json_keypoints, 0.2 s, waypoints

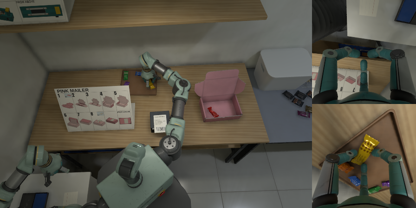R 546 -469 21, 0 0 -100, 27 96 0, 41, tips 0 -27 147, 25 15 147, -25 15 147. L 340 252 161, 0 0 -100, -1 100 0, 21, tips 0 18 132, 16 -10 133, -16 -9 133. Base. Camera -172 3 1192, 41 -29 -86, -64 -77 -4
{"right": {"points": [545.9, -469.3, 141.1, 537.3, -499.0, 21.2, 553.8, -439.9, 21.1], "thumb": [0.0, -27.4, 147.2], "index": [25.1, 14.9, 147.2], "middle": [-25.4, 14.8, 147.2]}, "left": {"points": [339.7, 251.6, 280.7, 339.6, 272.2, 160.7, 339.8, 231.5, 160.6], "thumb": [0.0, 17.9, 132.0], "index": [16.2, -9.5, 132.7], "middle": [-15.7, -9.4, 132.7]}, "base": [0.0, 0.0, 0.000]}

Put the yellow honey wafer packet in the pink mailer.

{"right": {"points": [546.2, -468.6, 141.3, 540.8, -486.4, 21.4, 550.5, -451.6, 21.3], "thumb": [0.0, -13.4, 146.2], "index": [13.1, 7.9, 146.2], "middle": [-13.4, 7.8, 146.2]}, "left": {"points": [339.7, 251.4, 280.6, 339.7, 272.0, 160.7, 340.0, 231.5, 160.6], "thumb": [0.0, 17.4, 132.0], "index": [16.3, -9.6, 132.8], "middle": [-16.3, -9.2, 132.4]}}
